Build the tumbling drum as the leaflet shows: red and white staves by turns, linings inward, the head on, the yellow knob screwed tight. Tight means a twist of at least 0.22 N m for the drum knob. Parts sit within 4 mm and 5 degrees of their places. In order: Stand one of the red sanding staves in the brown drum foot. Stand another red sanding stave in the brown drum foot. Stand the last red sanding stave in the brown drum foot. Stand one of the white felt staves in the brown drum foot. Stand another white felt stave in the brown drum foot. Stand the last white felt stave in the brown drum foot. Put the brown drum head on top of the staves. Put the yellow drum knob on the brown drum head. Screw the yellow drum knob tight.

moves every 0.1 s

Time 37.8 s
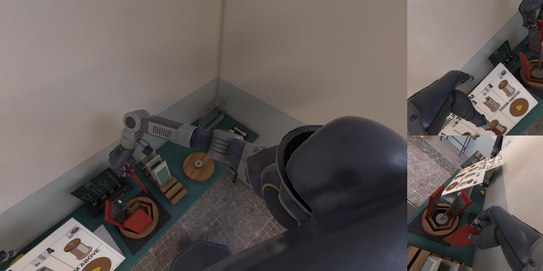C552 R430658329500600501426501433005t515537624i523557626m506557625r490543556l478542551e520608326 L385635248500600500556500417096t515512623i521394624m504394625r487393622l472396602e454634216

R506499478499474500500
R506500479500475499500
R506501479500476499500e484490501
R505503480500478500500
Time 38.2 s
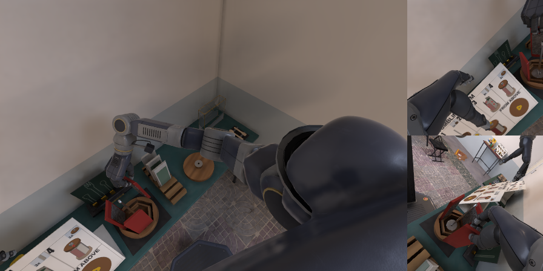C552 R432658319500600501457501409005t515537624i523557626m506557625r490543556l478542551e513605326 L385635248500600500556500417096t515512623i521394624m504394625r487393622l472396602e454634216

R504503486500484500500
R504502491500490500500
R503500495500495500500
R502500498
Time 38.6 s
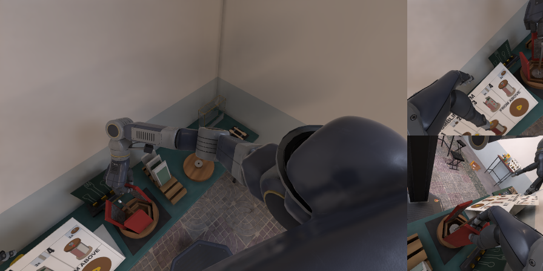C552 R433659315500600501474501403005t515537624i523557626m506557625r490543556l478542551e510604325 L385635248500600500556500417096t515512623i521394624m504394625r487393622l472396602e455634216

hold
R501499499500500500500
R501499499
hold
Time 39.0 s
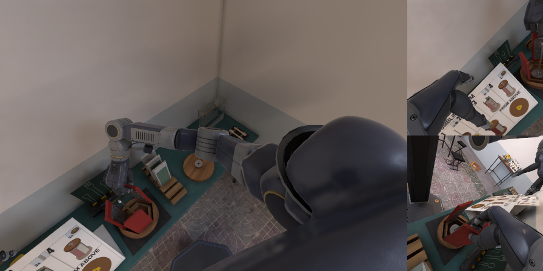C552 R433659314500600501475501403005t515537624i523557626m506557625r490543556l478542551e510604325 L385635248500600500556500417096t515512623i521394624m504394625r487393622l472396602e454634216

hold
hold
R502500500499500501500
R502502500498499501500
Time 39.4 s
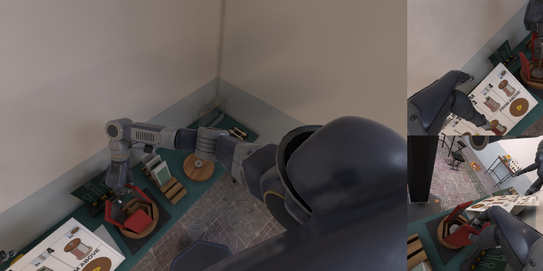C552 R433659315500600501475500403005t515537624i523557626m506557625r490543556l478542551e510604325 L385635248500600500556500417096t515512623i521394624m504394625r487393622l472396602e454634216

R502502499497499501500
R502501499
R502501499499500501500
hold
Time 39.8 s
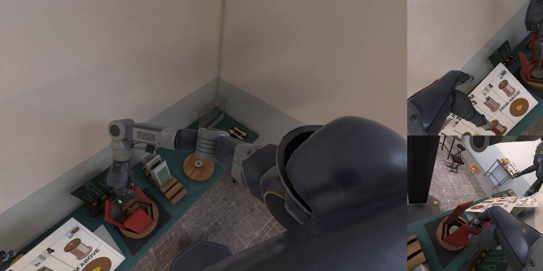C552 R433661314499600498476497403005t515537624i523557626m506557625r490543556l478542551e510605324 L385635248500600500556500417096t515512623i521394624m504394625r487393622l472396602e454634216

hold
hold
hold
hold
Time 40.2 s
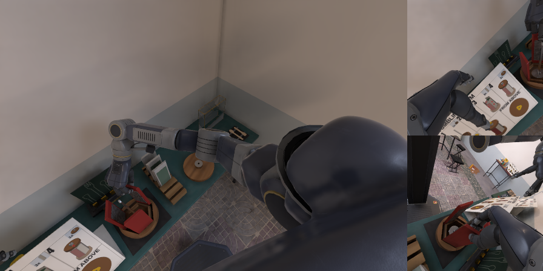C552 R433661314498600497476497403005t515537624i523557626m506557625r490543556l478542551e510605324 L385635248500600500556500417096t515512623i521394624m504394625r487393622l472396602e454634216

R502500500500501500500
R502502499
R501503499
R501504499
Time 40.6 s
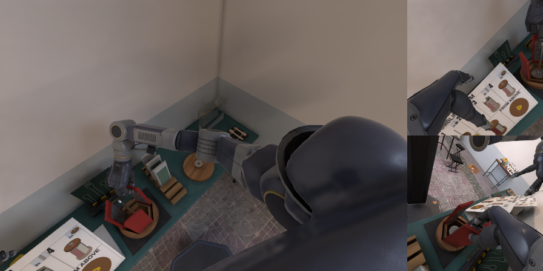C552 R433662314498600497475497403005t515537624i523557626m506557625r490543556l478542551e510605324 L385635248500600500556500417096t515512623i521394624m504394625r487393622l472396602e454634216

R501505500t501511497m500494497
R501505500
R501504500
R502504499
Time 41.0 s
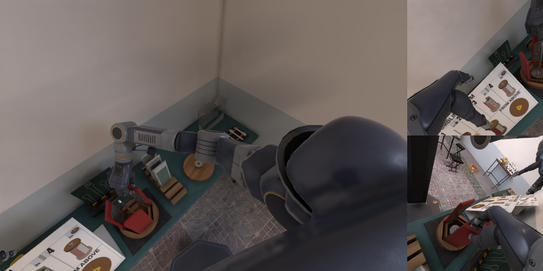C552 R433664315498600497475497403005t515536625i523557625m506557625r490543556l478542551e510606323 L385635248500600500556500417096t515512623i521394624m504394625r487393622l472396602e454634216

R502504499500500500500
R501505500
R500505499
R501504499
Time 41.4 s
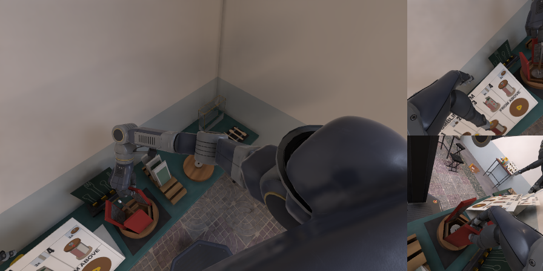C552 R433667314499600497475497403005t515536625i523557625m506557625r490543556l478542551e509606323 L385635248500600500556500417096t515512623i521394624m504394625r487393622l472396602e454634216

R501504499
R501505500
R502505500
hold
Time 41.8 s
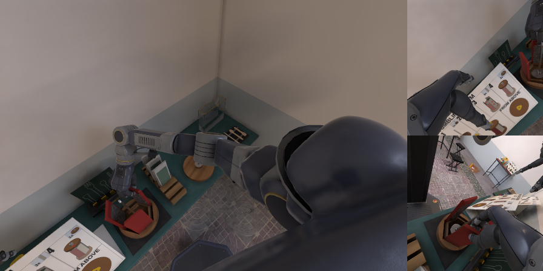C552 R433669315498600497475497403005t514536625i523557625m506557625r490543556l478542551e509606322 L385635248500600500556500417096t515512623i521394624m504394625r487393622l472396602e454634217

R502503499500500499500
hold
hold
R501499500500500500500
hold
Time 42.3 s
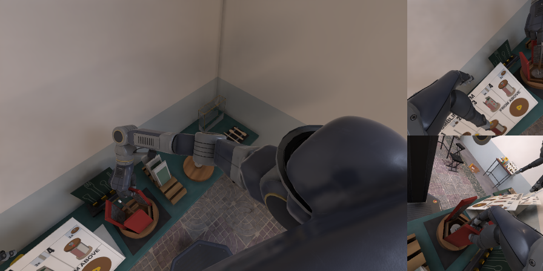C552 R432668315499600497475497403005t514536625i523556625m506557625r490543556l478542551e508606322 L385636248500600500556500417096t515512623i521394624m504394625r487393622l472396602e454634217

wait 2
Rt501511497i499495498m500496498
Rt500505499i500498499m500498499
Rt500499500i500501500m500501500
Rt500498500i500502500m500502500
Rt500497500i500503500m500503500
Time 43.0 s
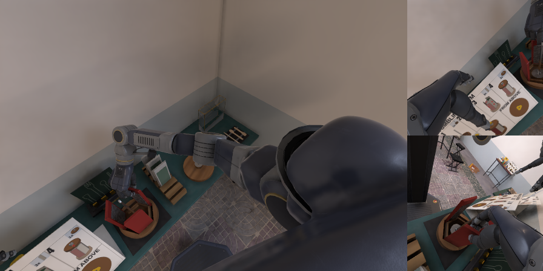C552 R432668315499600497475497403009t514534625i523558625m506559625r490543556l478542551e508606322 L385635248500600500556500417096t515512623i521394624m504394625r487393622l472396602e454634217

Rt500496500i500504500m500504500
Rt500493500i500507500m500507500r500499502l500499501
Rm500505500r500498506l501498505
Rt501497499r500498504l501499504
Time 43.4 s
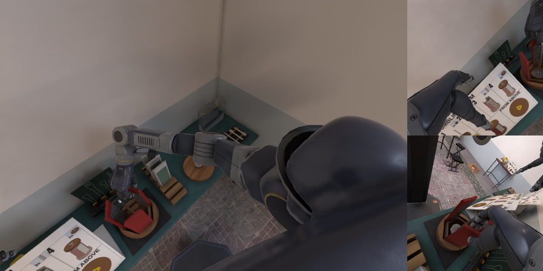C552 R432669315499600497475497403022t514528625i523565625m506565625r490542559l478540553e508606322 L385635248500600500556500417096t515512623i521394624m504394625r487393622l472396602e454634216

Rr500497504l501498504
Rr500498504l500499505
R502495499
R503489499
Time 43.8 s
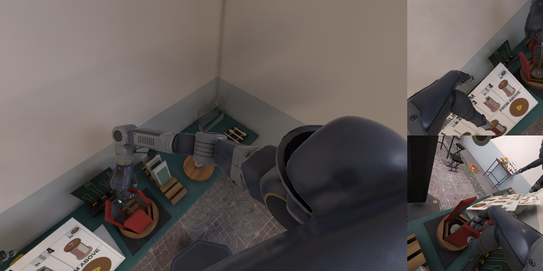C552 R433667314499600497475497403022t515528624i523566625m506565625r490539564l478539559e508606322 L385635248500600500556500417096t515512623i521394624m504394625r487393622l472396602e454634216

R503475500r500500502
R502459500
R504457503500507500500r500501501
R508466508500518499500r500501501
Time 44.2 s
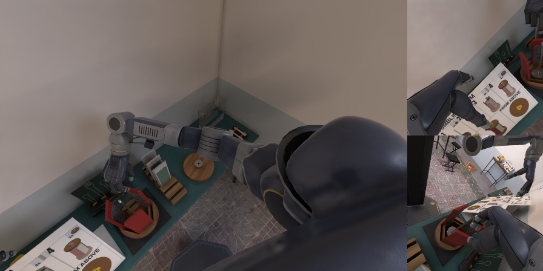C552 R434651316499600498467497406022t515528624i523566625m506565625r490540565l478539559e512605326 L385636248501600500556500417096t515512623i521394624m504394625r487393622l472396602e455634217

R511479510500525499500l501500500e529509505
R512491511500528499500e532513500
R512499512500529500500e531517494
R512501512500529500500
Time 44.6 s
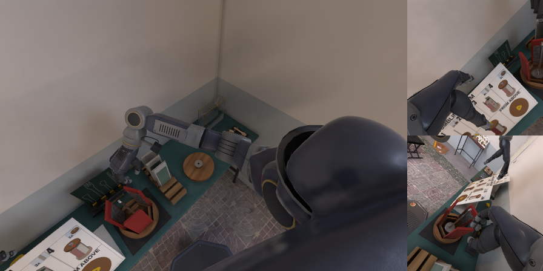C552 R438648321498600498430498429022t515528624i523566625m506565625r490540566l479539559e526611325 L385636248500600500556500417096t515512623i521394624m504394625r487393622l472396602e454634216

R512501512500529499500
R511502512500530499500
R511502511500530500500
R512502511500529500500
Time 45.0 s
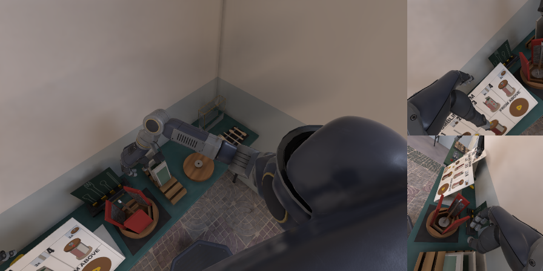C552 R443649327498600498405498468022t515528624i523566625m506565625r490540566l479539559e537619318 L385636248500600500556500417096t515512623i521394624m504394625r487393622l472396602e454634216

R512501512501529499500
R511501512501529499500
R511502512500529499500
R512502512500529499500
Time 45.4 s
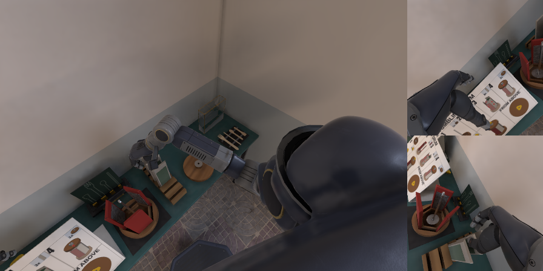C552 R448650333499600499401499512022t515528624i523566625m506565625r490540566l479539559e542625308 L385635248500600500556500417096t515512623i521394624m504394625r487393622l472396602e454634217

R511502512501529499500e504509482
R511503511501529499500e502507484
R511505511500529499500
R511508511500528499500
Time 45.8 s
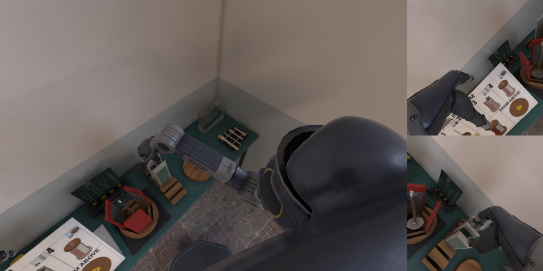C552 R453652338500600499416500554022t515528624i523566625m506565625r490540566l479539559e543629299 L385635248500600500556500417096t515512623i521394624m504394625r487393622l472396602e454634217

R509515509501522499500
R506522505501515500500
R504523502500508500500
R502520500
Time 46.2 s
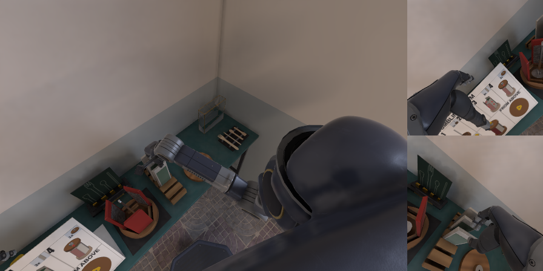C552 R455661341500600499429501570022t515528624i523566625m506565625r490540566l479539559e543631292 L385635248500600500556500417096t515512623i521394624m504394625r487393622l472396602e454634217

R501512500
R501504499
hold
hold
R501507500501500500500
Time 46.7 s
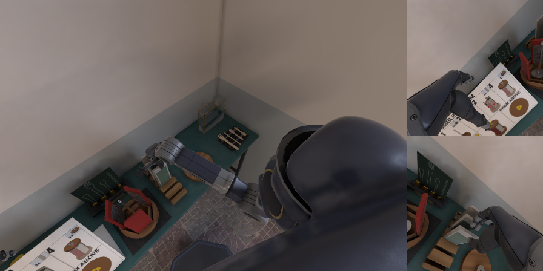C552 R455663341500600499428501570022t515528624i523566625m506565625r490540566l479539559e543632291 L385635248500600500556500417096t515512623i521394624m504394625r487393622l472396602e454634217

R500514500
R500516499
R501515498
R501509499
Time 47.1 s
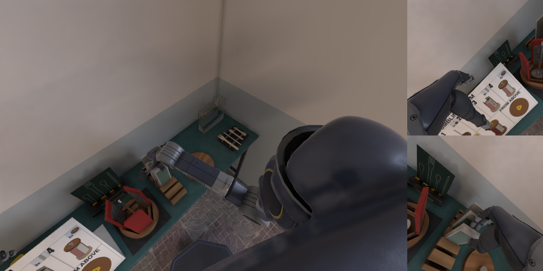C552 R455670341500600500428500570022t515528624i523566625m506565625r490540566l479539559e543632288 L385635248500600500556500417096t515512623i521394624m504394625r487393622l472396602e454634217

R501502500
hold
hold
Rt500504500i500495500m500496500
hold
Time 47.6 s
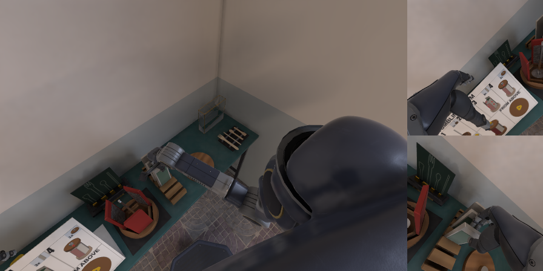C552 R455670341500600500428500570019t515530624i523564626m506564625r490540566l479539559e543632288 L385635248500600500556500417096t515512623i521394624m504394625r487393622l472396602e454634217

Ri500495500m500496500
Rt500503500i500495500m500495500
Rt500503500i500495500
Ri500495500m500495500
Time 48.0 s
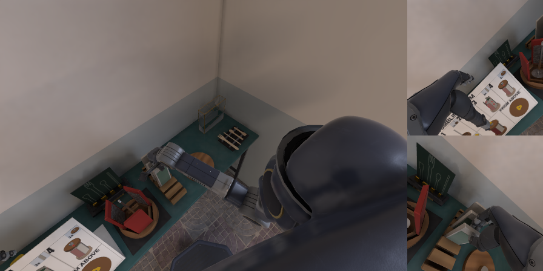C552 R455670341500600500428500570009t515534624i523558626m506558625r490540566l479539559e543632288 L385635248500600500556500417096t515512623i521394624m504394625r487393622l472396602e454634217

Rt500503500i500494500m500495500
Rt500499500i500499499m500495500
Rt500501500i500498499m500500499
Rt500506499i500497499m500499499r500500499
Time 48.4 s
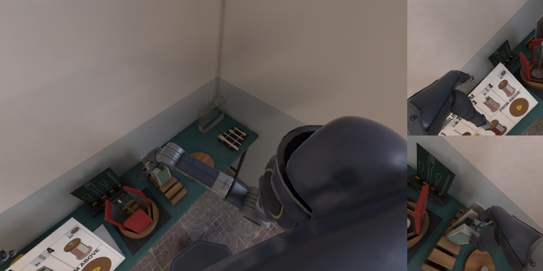C552 R455670341500600500428500570008t515532625i524555625m506555625r490540566l479539559e543632288 L385635248500600500556500417096t515512623i521394624m504394625r487393622l472396602e454634217

Rt501512497i499496499m500498498r500500497l500500498
Rt501513496i499495498m500496498
Rt501511496i498494498r500500497l501500497
Rt501511497i499493498m499494498r500500497
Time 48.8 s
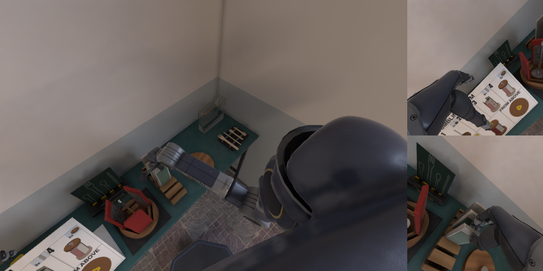C552 R455670341500600500428500570005t515535624i524555626m507556625r491540563l479539557e543632288 L385635248500600500556500417096t515512623i521394624m504394625r487393622l472396602e454634217

R501495499l501501497
R501488499t501511497r500500497
R501480499
R501475499t501512496r499500497l500500498
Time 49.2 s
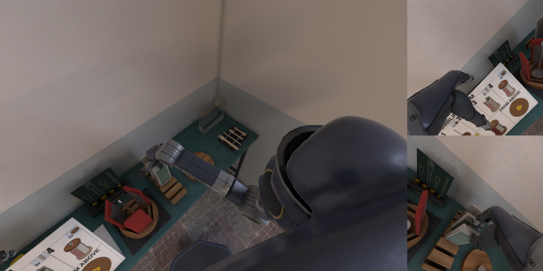C552 R455664341500600500428500570005t515534624i524555626m506555625r491540560l479540554e543632289 L385635248500600500556500417096t515512623i521394624m504394625r487393622l472396602e454634217

R501477499
R501482499e500497511
R497488498500501500500r500501498l500501498e499497512
R491494494500502500500e496497511
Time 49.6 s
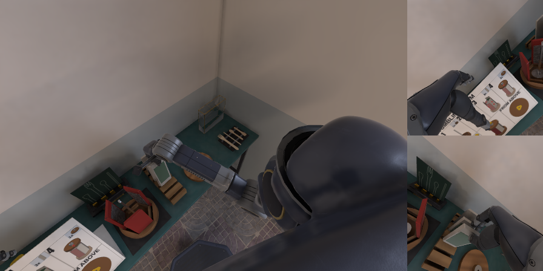C552 R454657340500600500429500571005t515534624i524555626m506555625r490540557l479541552e542631294 L385635248500600500556500417096t515512623i521394624m504394625r487393622l472396602e454634217

R481498487500504500500e490496515
R469500481500506500500
R461499479500506500500r500502500l500501499
R457499479500505500500
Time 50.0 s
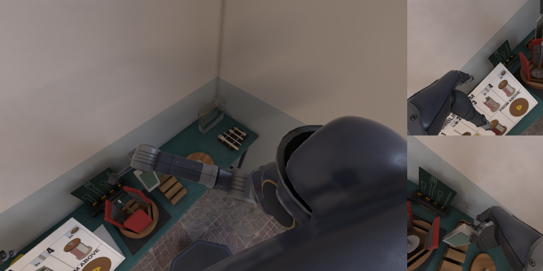C552 R439657332500600500435500576005t515534624i524555626m506555625r490542556l478541551e534628302 L385635248500600500556500417096t515512623i521394624m504394625r487393622l472396602e454634217

R456499480
R457499479500499501500
R461499475500495501500
R468499471500493501500e472487505
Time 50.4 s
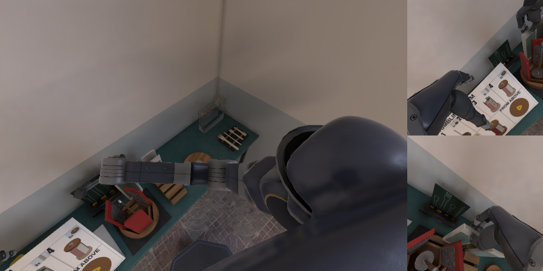C552 R420658322500600500433500574005t515534624i524555626m506555625r490543556l478542551e518621308 L385636248500600500556500417096t515512623i521394624m504394625r487393622l472396602e455634216

R478500473500494501500
R488502481501496501500
R495503488500498500500
R499502495500499500500
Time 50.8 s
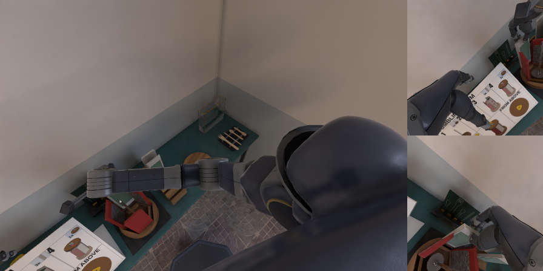C552 R415659315500600500429500570005t515534624i524555626m506555625r490543556l478542551e511619308 L385636248500600500556500417096t515512623i521394624m504394625r487393622l472396602e455634217

R501500498
hold
hold
hold
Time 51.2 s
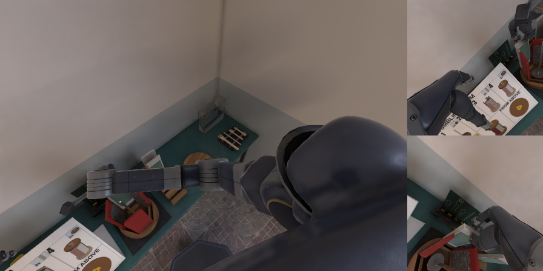C552 R415659314500600501429500570005t515534624i524555626m506555625r490543556l478542551e511619308 L385636248500600500556500417096t515512623i521394624m504394625r487393622l472396602e454634217

hold
R504500497500500501500
R507501494
R508502493501500501500
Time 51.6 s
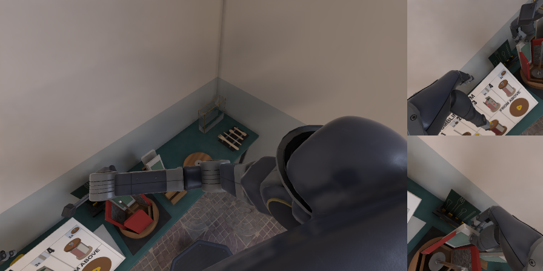C552 R416660313499600501429499570005t515534624i524555626m506555625r490543556l478542551e513620307 L385636248500600500556500417096t515512623i521394624m504394625r487393622l472396602e454634217

R507502494501500501500
R505500496
R503500498
Rt502512496i498493497r499501499
hold
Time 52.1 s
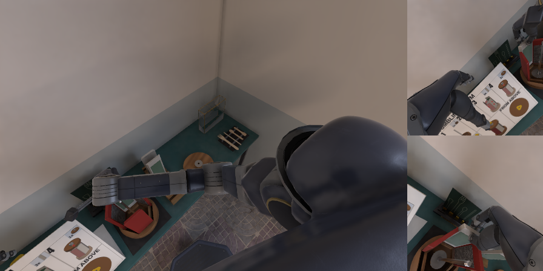C552 R417660311499600501429498570005t515534624i524555626m506555625r490543556l478542551e515621306 L385636248500600500556500417096t515512623i521394624m504394625r487393622l472396602e454634217

hold
hold
R501499500500500501500
R501501500
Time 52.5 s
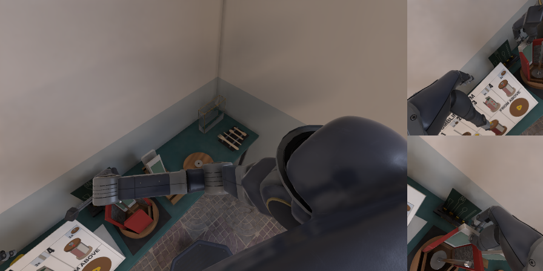C552 R417661311498600501429498570005t515534624i524555626m506555625r490543556l478542550e515621306 L385636248500600500556500417096t515512623i521394624m504394625r487393622l472396602e454634217

R501503500
R501504500
R502505499501500500500
R502505499
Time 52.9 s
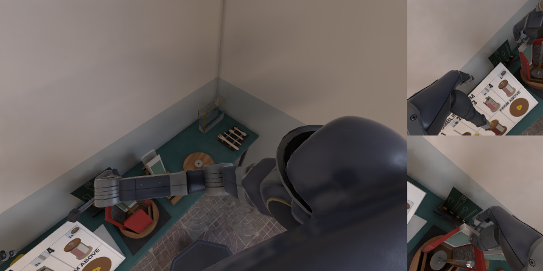C552 R417663311498600502429497570005t515534624i524555626m506555625r490543556l478542550e515622305 L385636248500600500556500417096t515512623i521394624m504394625r487393622l472396602e454634217

R502504500
R502504500
R501505499500500501500
R501505499
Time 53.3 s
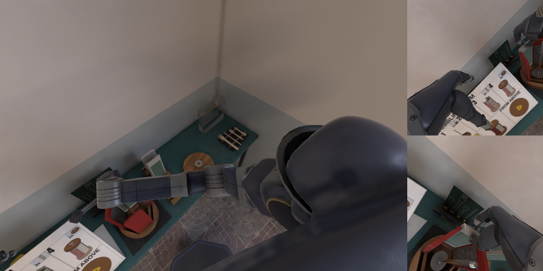C552 R417665311497600502429497570005t515534624i524555626m506555625r490543556l478542550e516622305 L385636248500600500556500417096t515512623i521394624m504394625r487393622l472396602e454634217

R502505499
R502505500
R501504500
R501504500
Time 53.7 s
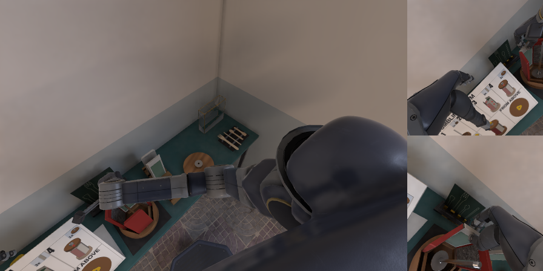C552 R417668311497600502429497570005t515534624i524555626m506555625r490543556l478542550e516623304 L385636248500600500556500417096t515512623i521394624m504394625r487393622l472396602e454634217

R501504499
R502503499
hold
hold
